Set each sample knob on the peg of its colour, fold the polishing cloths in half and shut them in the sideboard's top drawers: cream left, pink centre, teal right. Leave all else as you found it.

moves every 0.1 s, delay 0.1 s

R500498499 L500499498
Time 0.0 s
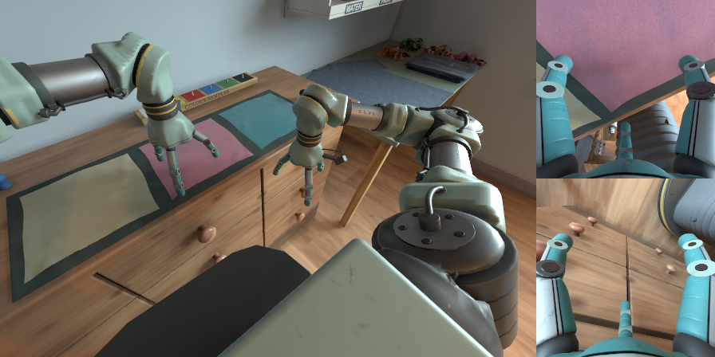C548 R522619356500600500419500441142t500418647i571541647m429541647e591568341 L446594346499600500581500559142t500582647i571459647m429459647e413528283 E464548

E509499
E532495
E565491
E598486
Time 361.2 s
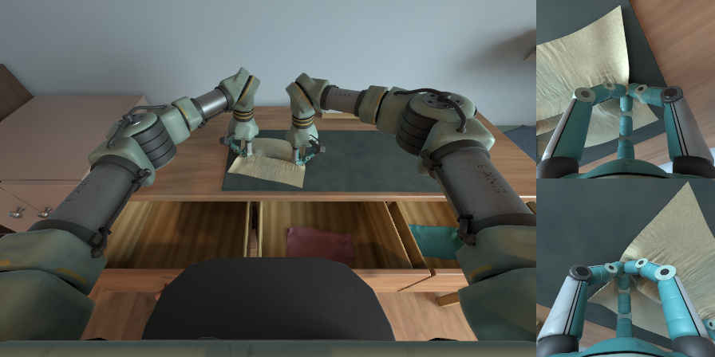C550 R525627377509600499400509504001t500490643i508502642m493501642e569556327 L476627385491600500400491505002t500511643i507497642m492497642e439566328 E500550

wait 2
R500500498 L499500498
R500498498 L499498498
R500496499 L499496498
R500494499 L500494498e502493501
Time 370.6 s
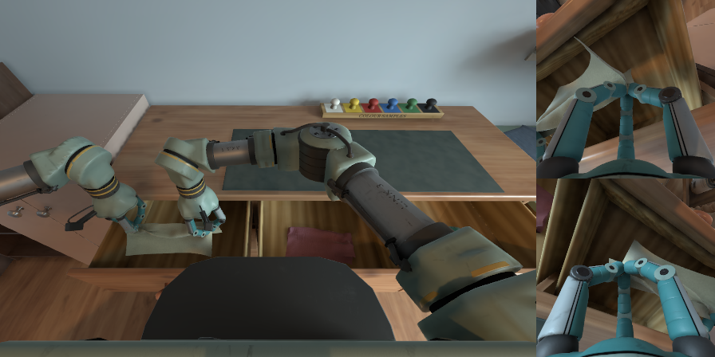C550 R456636318504599485400504500001t500490644i508501643m493501642e524568323 L404636321497600491400497501001t500510644i507497642m492497643e361563273 E500550

R502538495 L501538497
R502529495498500501500 L501529497
R501520496 L500519497
R501510497 L501510498
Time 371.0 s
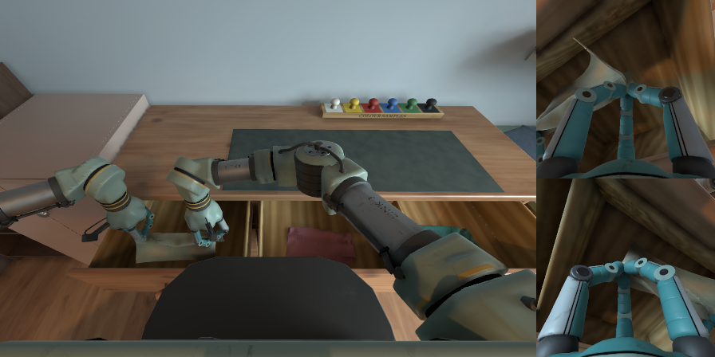C550 R456648317504598482400504500001t500490644i508501643m493501642e524577320 L404649320497599490400497501001t500511644i507497642m492497643e362569274 E500550

hold
hold
L501499499
hold
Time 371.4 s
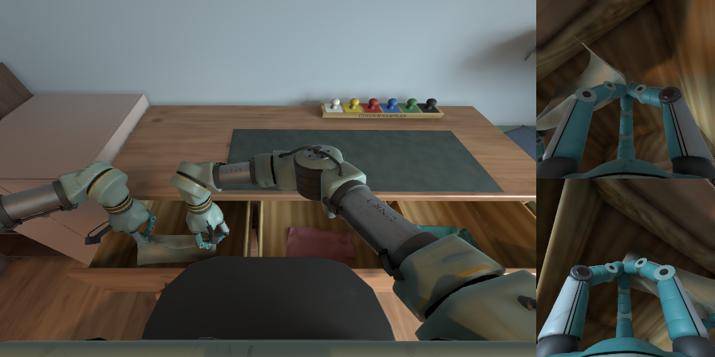C550 R456650316503598482400503500001t500490644i508501643m493501642e524579320 L404651320497600491400497501001t500511644i507497642m492497643e362570274 E500550

R501499499
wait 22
R501501499 L501501499
R501504498 L500504499
R501510497 L500510499
R501516497 L500516500501500501500
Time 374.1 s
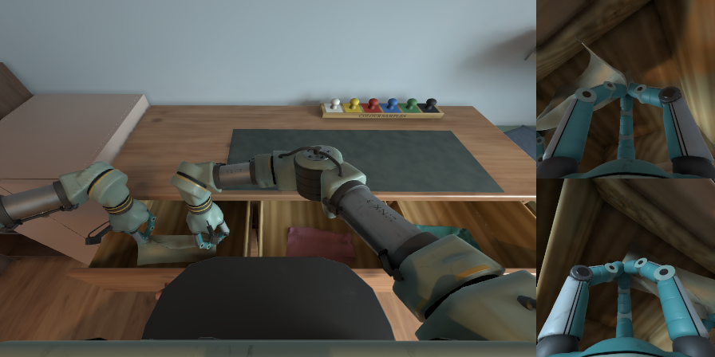C550 R456651316503598482400503500001t500490644i508501643m493501642e524579320 L404651320497600491400497501001t500510644i507497642m492497643e362571274 E500550

R501522496500500499500 L500522500502500501500
R501525497 L500525501
R500524501503500500500 L500524504505500500500
R500522507507500500500 L501521507507500500500
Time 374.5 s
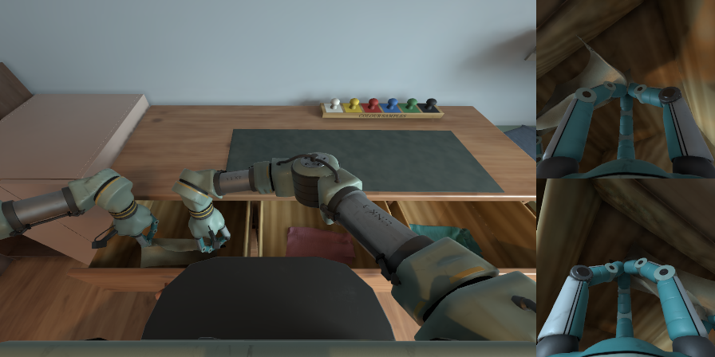C550 R456658316504598481400504500001t500490644i508501643m493501642e523583318 L404658320496600492400496501001t500510644i507497642m492497643e363574274 E500550

R501517514512500500500 L501517511509500500500
R501513519515500500500 L501513514511500500500
R501512522517500500500 L501512517512500500500
R501512523517500501500 L501512519512500500500
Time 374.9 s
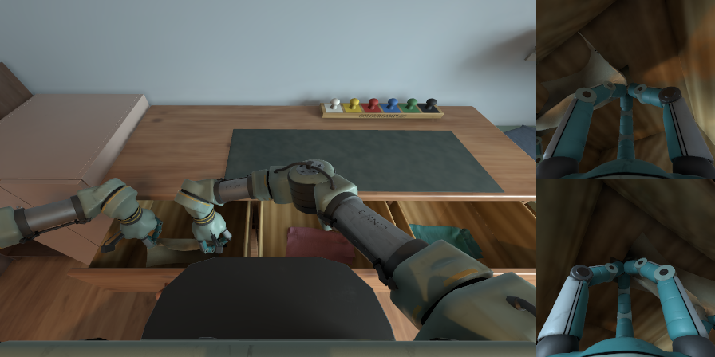C550 R456664320504600491400504500001t500490644i508501643m493501642e522586317 L404664324497600500400497501001t500510644i507497642m492497643e364577274 E500550

R501514523516500500500 L501514519512500500500
R502515522516500500500 L500515519512500500500
R501516522515500500500 L501516518512500500500
R501517522515500500500 L501517519511500500500
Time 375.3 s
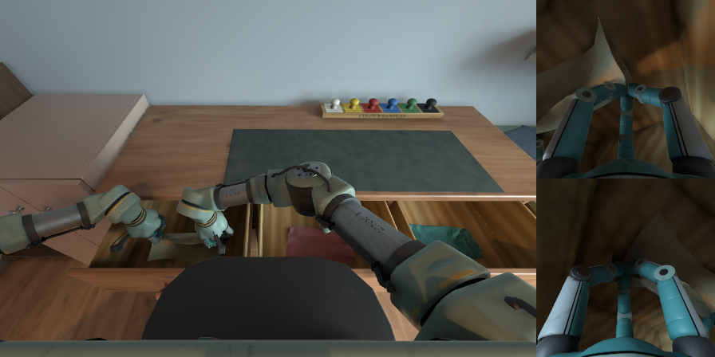C550 R456669328504599509400504501001t500490644i508501643m493501642e521587316 L404669331497599513400497500001t500510644i507497642m492497643e365580273 E500550

R501518521514500501500 L501518518511500500500
R501520519512500501500 L501520517510500500500
R501521518511500500500 L501522515509500500500
R501522517510500500500 L501523514508500500500e510516505
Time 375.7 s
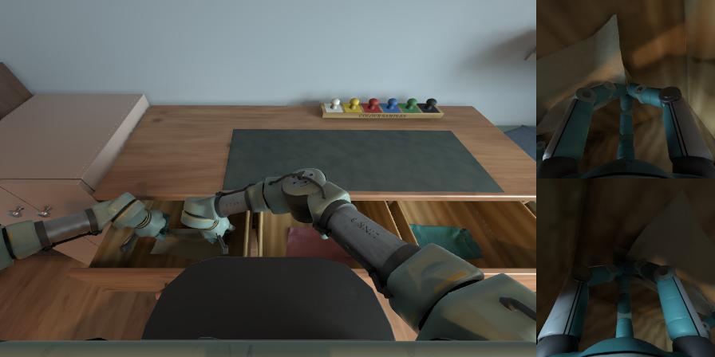C550 R456675335504597525400504502001t500490644i508501643m493501642e519590313 L404675337497597525400497500001t500510644i507497642m492497643e367585273 E500550

R501521515509500500500 L500521512508500500500
R501519514508500500500 L501518511507500500500
R501514510506500500500 L501514507505500500500
R501510507504500500500 L501509505504500501500
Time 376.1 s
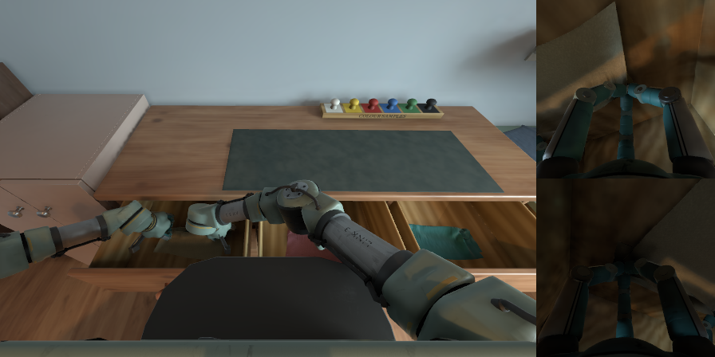C550 R456683341504594534400504502001t500490644i508501643m493501642e516595309 L404683342497594533400497499001t500510644i507497642m492497643e369590274 E500550

hold
hold
L501499500
hold
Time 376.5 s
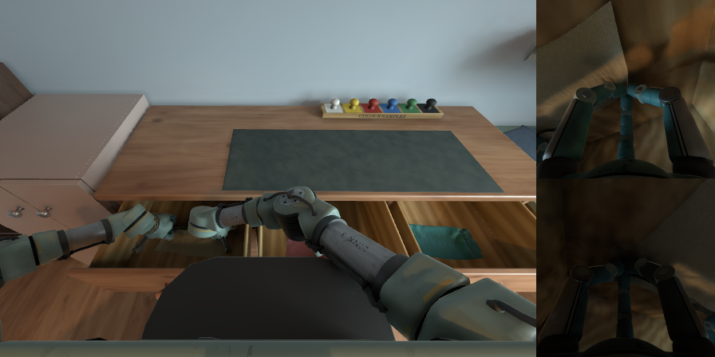C550 R456685343505593537400504502001t500490644i508501643m493501642e515598307 L404686343497593536400497499001t500510644i507497642m492497643e371592274 E500550

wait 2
R501497499
Rt500509495i486495491m514495492
R502495499t500497500i500504499m500503500
R502493499t500491503i508508503m492508504
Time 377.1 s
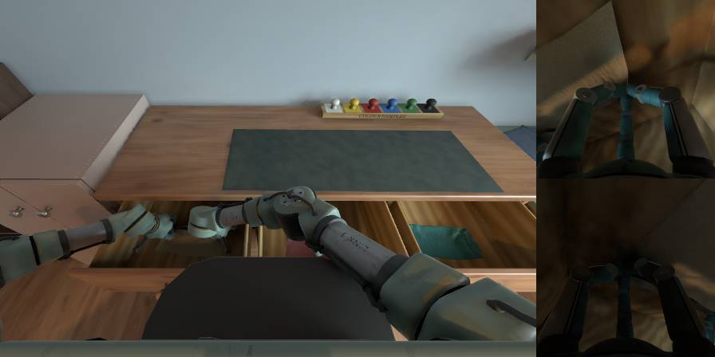C550 R456685343504593537400504502001t500490644i508501643m493501642e515597308 L404686344496593536400496499001t500510644i507497643m492497643e371593274 E500550

R501490499499500500500t500481503i517513503m482513504
R501488498t500490503i511508504m488508504
R500489497498499500500t500490501i511507502m489506502
R500490494497497500500t500497500i504502501m496502501
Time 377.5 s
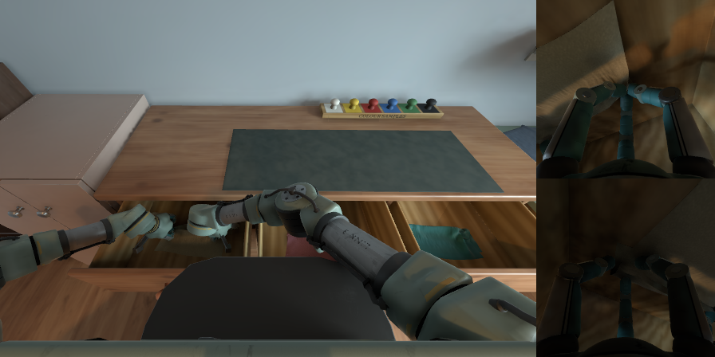C550 R456683343504593536400504502032t500475647i521512647m479512647e516596309 L404686344496593536400496499001t500510644i507497643m492497643e371593274 E500550

R498489490495493499500t500495500i505502500m495503500
R496486485494489499500t500498500i502501500m498501500
R495482481493485498500t500496500i503502500m496502500
R494480478491483498500
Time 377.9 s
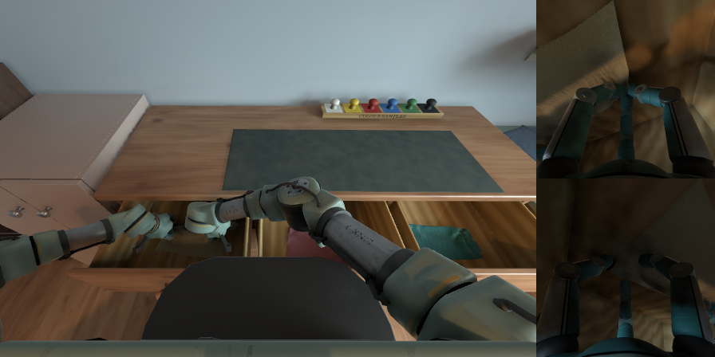C550 R455679340502595532400505494043t500471647i525514647m475515647e517594311 L404686344496593536400496499001t500510644i507497642m492497643e371593274 E500550

R493481478491481497500t500496500i504502500m496502500
R493482481492480497500
R495485484493480497500t500497500i503502500m497502500
R496487488493479498500
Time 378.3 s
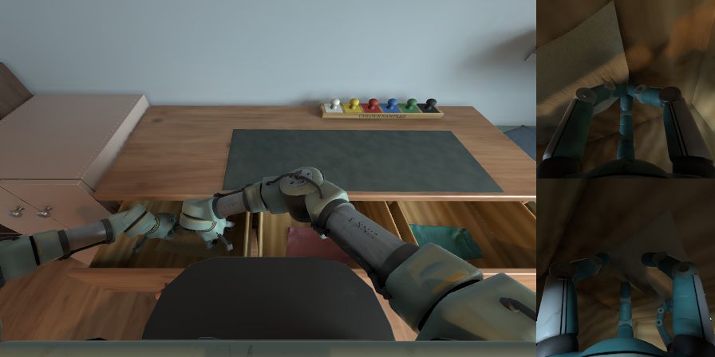C550 R453674333500597523404506472051t500466647i529516647m471517647e518589314 L404686344496593536400496499001t500510644i507497642m492497643e371592274 E500550

R497489489494479498500t500497500i503502500m498502500
R497490490494479498500m498501499
R497490489495479497500t500497499i503502499m497501499
R496490489495479497500t500497500m497501500
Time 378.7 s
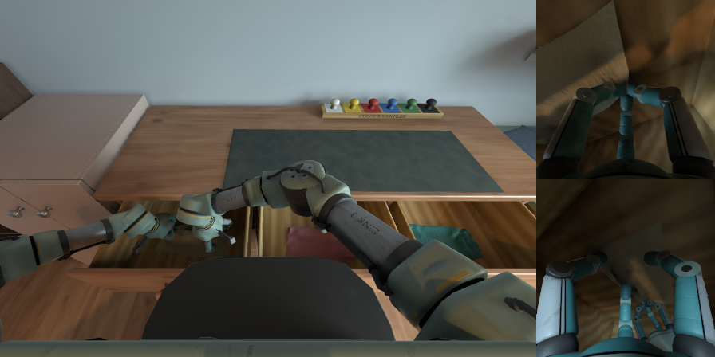C550 R451671329498599516413506451057t500463647i532518647m469518647e518586315 L404686344496593536400496499001t500510644i507497642m492497643e371592274 E500550

R496490489495479497500t500497500i502501500m497502500
R496490489494479498500t500497500i503502500m497502500
R497490489494479498500
R497490490494479498500t500497500i503502500m498502500
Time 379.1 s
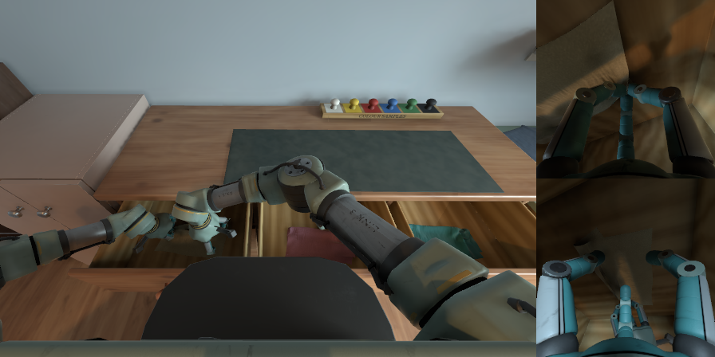C550 R450668326498600509428505431065t500460647i535520647m465520647e517583316 L404686344496593536400496499001t500510644i507497642m492497643e371592274 E500550

R497490491495481498500
R497491492496483498500m499501500
R498493493497487498500
R499495494498491499500
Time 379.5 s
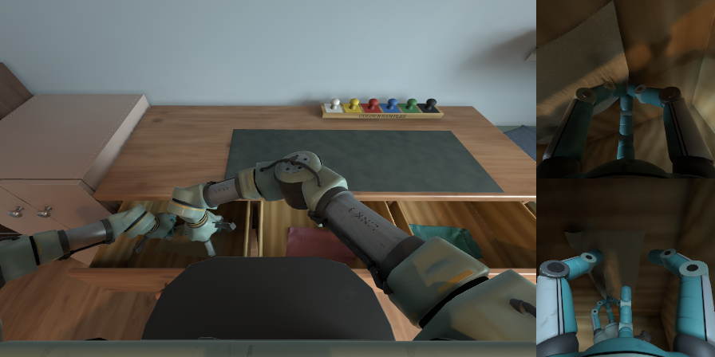C550 R448665323499600503444502417069t500457647i537521647m464521647e515580316 L404686344496593536400496499001t500510644i507497642m492497643e371592274 E500550

R500496497499495499500
hold
R501498499
hold
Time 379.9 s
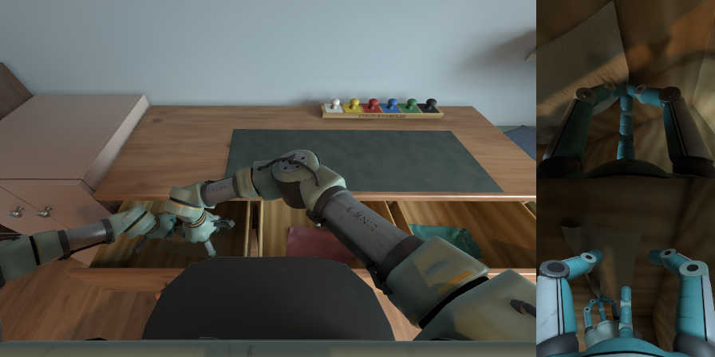C550 R448665322500600502449502414069t500457647i537521647m463521647e514579316 L404686344496593536400496499001t500510644i507497642m492497643e371592274 E500550

hold
R501500499500498500500
R501501500500496500500m499500500
R501502500500491500500
R502504500500487500500
R502506499500483500500
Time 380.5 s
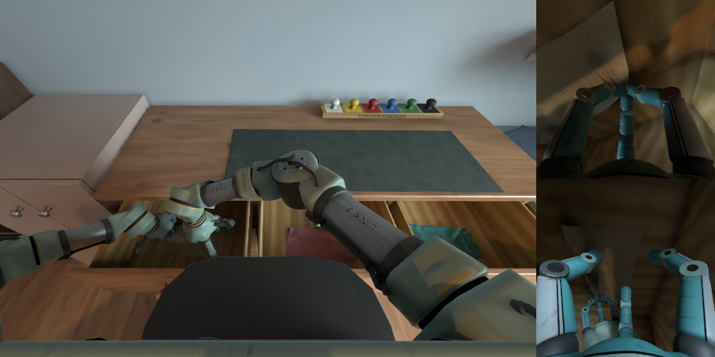C550 R448665322500600502453502412069t500457647i537521647m463521647e514579316 L404686344496593536400496499001t500510644i507497642m492497643e371592274 E500550

R502508499499480500500
R502509500499478500500
R502509500499478500500t500499500i501500500
R502509500500477500500
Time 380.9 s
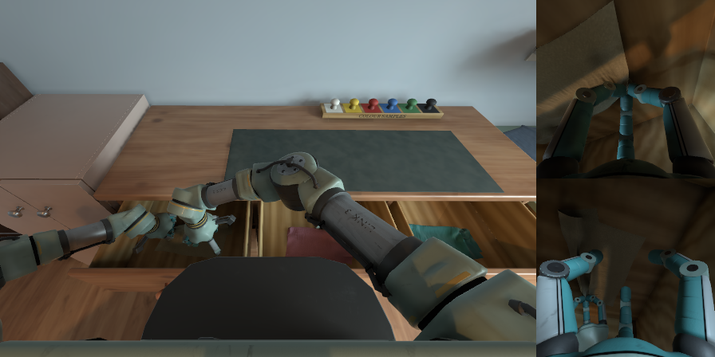C550 R448668322500600501472501404069t500457647i537521647m463521647e513580315 L404686344496593536400496499001t500510644i507497642m492497643e371592274 E500550

R502509500500477500500
R502509500500477500500
R501508500500477500500
R501508500500478500500e498511495
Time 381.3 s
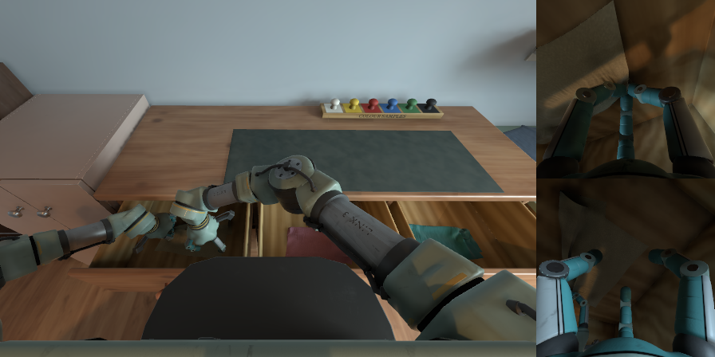C550 R449671322500600500497500400070t500457647i537521646m463521647e512582314 L404686344496593536400496499001t500510644i507497643m492497643e371592274 E500550

R502508500500478500500i501501500e499512495
R503509500499478500500
R503511501500477500500
R502515501500477500500
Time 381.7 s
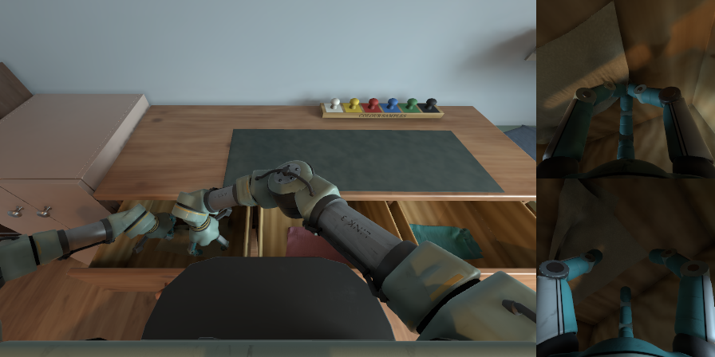C550 R449674322500600500522500402071t500457647i538522646m463521647e512584313 L404685344496593536400496499001t500510644i507497643m492497643e371592274 E500550

R502518500500478500500e495518489
R502515499500484500500e497517490
hold
hold
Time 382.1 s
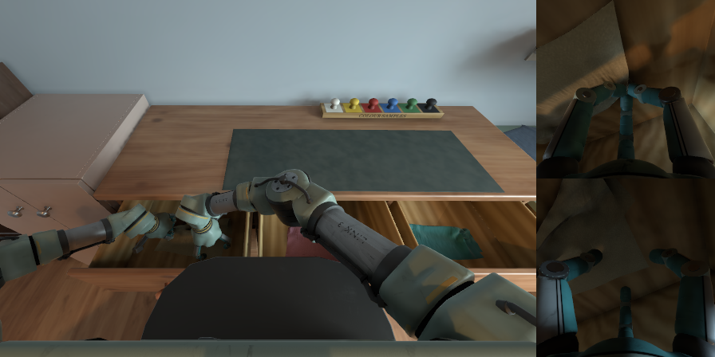C550 R449680323500600499545499411071t500457647i538522646m463521647e511589310 L404685344496593536400496499001t500510644i507497643m492497643e371592274 E500550

hold
R501499499
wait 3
R501498499
R501497499e500502501 L500498499e499502501
Re501504504 Le497504501
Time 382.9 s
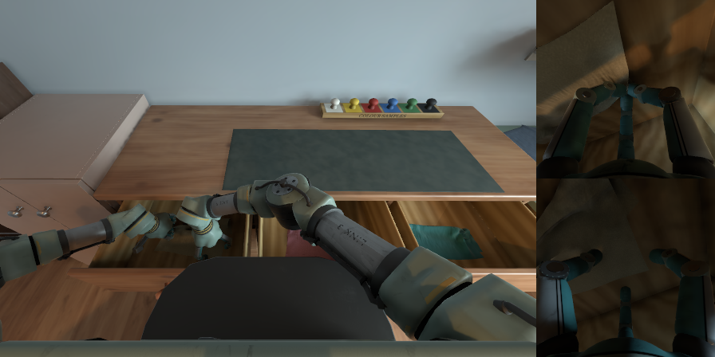C550 R450681323500600500548500412071t500457647i538522646m463521647e511590310 L404685344496593536400496499001t500510644i507497643m492497643e371592274 E500550

Re503506507 L500498499e495507500
Re503507508 Le494509499
R501498499e503507508 Le494510499
Re502507506 Le495509500
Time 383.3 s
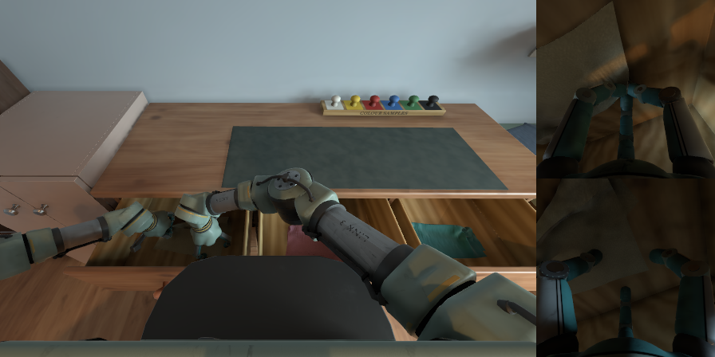C550 R450677323500600500548500412071t500457647i538522646m463521647e512587312 L403681344496593536400496499001t500510644i507497643m492497643e369590274 E500550

R501499499e501506505 L501499499e496508500
hold
hold
hold
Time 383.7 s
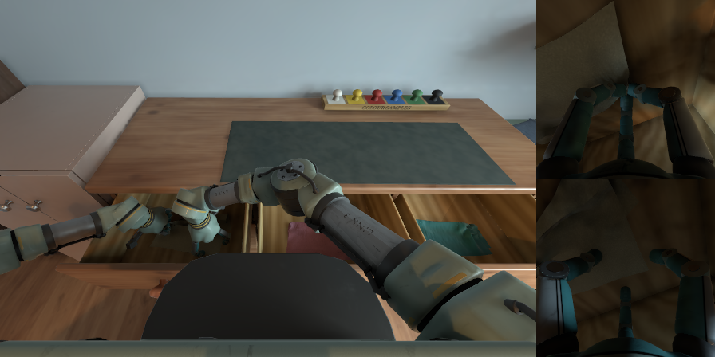C550 R450671323500600500548500412071t500457647i538522646m463521647e514583314 L404676344496593536400496499001t500510644i507497643m492497643e367587273 E500550

hold
R501499499500499500500
R501501499500494500500
R502503499500488500500
R502505499500488500500
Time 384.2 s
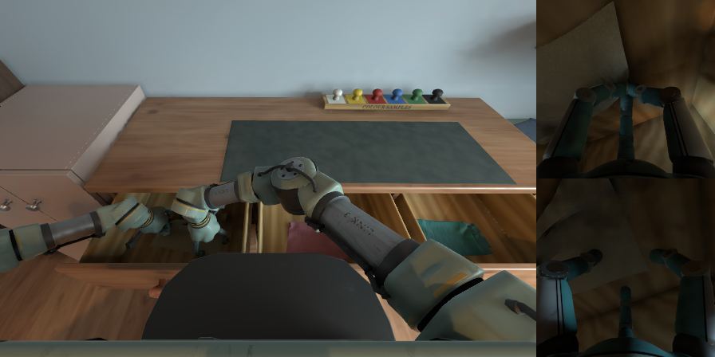C550 R450671323500600500549500413071t500457647i538522646m463521647e513583314 L404675344496593536400496499001t500510644i507497643m492497643e367586273 E500550

R501506499
R501506499501496501500
R501506499
R501505499
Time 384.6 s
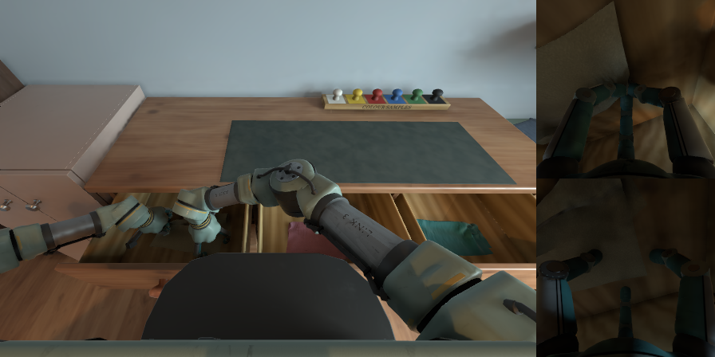C550 R450673323500600500558500418071t500457647i538522646m463521647e513584314 L404675344496593536400496499001t500510644i507497643m492497643e367586273 E500550

R501503499500500500500
hold
hold
hold
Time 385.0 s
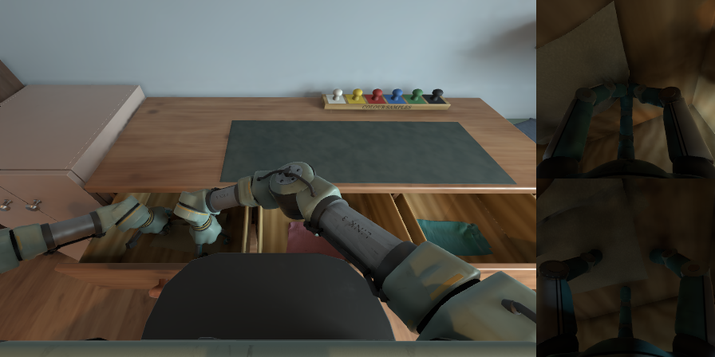C550 R450675323500600500558500419071t500457647i538522646m463521647e513585313 L404675344496593536400496499001t500510644i507497643m492497643e367586273 E500550

R501499499
R501502499501500501500
R501504499503500502500
R501506499
R501506499
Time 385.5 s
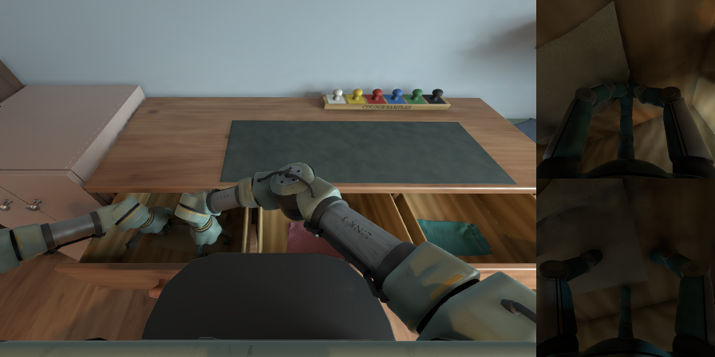C550 R450676323499600501558502419071t500457647i538522646m463521647e513585313 L404675344496593536400496499001t500510644i507497643m492497643e367586273 E500550

R501505499m499500500
R502504499
R502503499m498500501
R502501499t500502500i497498501m501499501
